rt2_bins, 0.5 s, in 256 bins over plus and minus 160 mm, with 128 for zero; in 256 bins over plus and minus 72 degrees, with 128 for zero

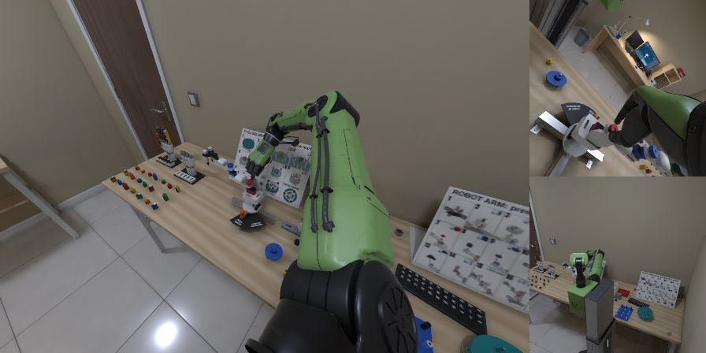R 450 -508 219, 29 10 -95, -5 99 9, 6, tips 15 31 124, 15 62 125, 7 43 72, -10 40 66. Base. Head -55 38. Camera 99 -72 648, 45 -65 -62, -82 -57 0

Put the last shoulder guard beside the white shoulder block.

0 129 141 162 129 136 138 238 128 128 128 128 127 128 127 128 129 128 128 128 128 128 128 128 128
